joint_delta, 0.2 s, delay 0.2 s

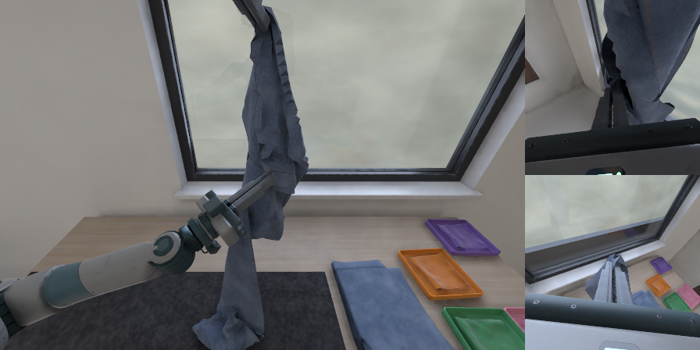R joints 143 -5 -105 65 -91 103 89, 662 7 840, 69 -45 -57, -55 -83 0, 4. L joints 53 42 -68 130 141 26 -83, 583 -12 527, 57 -76 32, 80 60 0, 4. Torso joints 862. Base. Head 0 32. Camera 147 4 809, 85 0 -53, 0 -100 0

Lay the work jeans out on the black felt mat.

R489610505662462424510502 L711586375558729546457496 B500500500 E500501
